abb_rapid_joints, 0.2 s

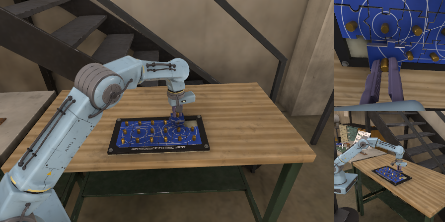R joints 0 45 11 65 -32 83 -80, 688 61 78, 0 1 -100, -92 40 0, 13. Torso joints 450. Base. Camera 178 -485 594, 54 63 -56, 75 -66 -3
MoveAbsJ [0.2,44.9,11.2,65.3,-31.9,83.3,-80.1], vmax, fine, tool0;
g_MoveTo 12.9;
Set_torso [449.7];
Set_base [0.0,0.0,0.0];

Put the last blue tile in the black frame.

MoveAbsJ [0.6,51.4,10.2,52.3,-34.7,91.1,-86.1], vmax, fine, tool0;
g_MoveTo 0.5;
